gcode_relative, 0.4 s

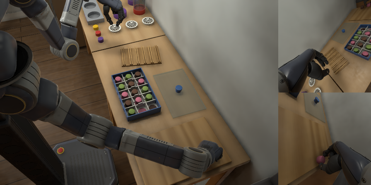R 572 -350 40, 24 -22 -95, 69 72 0, 13, tips 15 27 124, 15 66 125, 7 43 72, -10 40 64, -22 39 58. L 399 324 212, 0 0 -100, -94 33 0, 13, tips 15 -33 124, 24 -61 126, 6 -61 126, -10 -40 66, -22 -39 59. Base. Camera 249 -578 852, 18 59 -79, 96 -29 0

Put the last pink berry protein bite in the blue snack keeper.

T1 G91 G1 X-2.8 Y4.6 Z35.4 A0.0 B0.0 C0.0 S0.0
T1 M100 (middle) 0.0 0.1 -1.2
T1 M100 (little) 0.8 1.0 -0.6
T2 G91 G1 X0.0 Y0.0 Z0.0 A0.0 B0.0 C0.0 S13.2
